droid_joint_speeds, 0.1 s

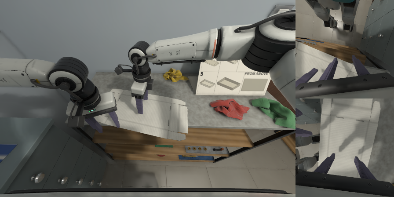R joints 104 4 -109 80 -73 75 -5, 467 23 947, 0 0 -100, 97 -24 0, 80. L joints 106 48 -106 129 -84 77 -83, 340 161 959, 1 -4 -100, -31 95 -4, 60. Torso joints 386. Base. Head 0 49. Camera 148 0 1353, 66 0 -75, 0 -100 0

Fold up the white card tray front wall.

[-0.04, -0.11, 0.01, -0.21, 0.02, 0.04, -0.09, 0.37, -0.05, 0.19, 0.00, 0.08, -0.08, -0.15, 0.41, 0.64, 0.000, 0.000, 0.000, 0.00, 0.00, 0.00]
